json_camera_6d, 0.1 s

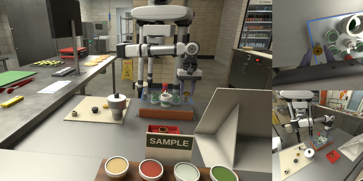R 259 11 854, -1 93 36, -100 -2 3, 40. Base. Camera 418, 1 -93 -36
{"arm": {"position": [0.259, 0.011, 0.854], "rotation": [-0.036, 0.356, -0.934, -0.999, -0.019, 0.031], "gripper": 0.040}, "base": [0.000, 0.000, 0.000]}

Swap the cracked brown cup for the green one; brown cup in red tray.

{"arm": {"position": [0.259, 0.011, 0.853], "rotation": [0.457, 0.321, -0.830, -0.890, 0.157, -0.429], "gripper": 0.040}, "base": [0.000, 0.000, 0.000]}
